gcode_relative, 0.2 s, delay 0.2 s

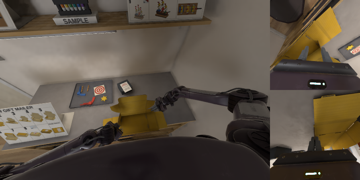R 415 -208 854, -4 61 -79, -100 0 6, 2. L 295 90 917, 36 -9 -93, 71 67 21, 45. Base. Head -9 54. Camera 126 -12 1587, 57 -9 -82, -15 -99 0

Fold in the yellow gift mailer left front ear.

T1 G91 G1 X0.0 Y0.0 Z0.0 A0.0 B0.0 C0.0 S0.1
T2 G91 G1 X-7.9 Y1.9 Z-3.2 A2.4 B1.5 C-5.7 S39.6
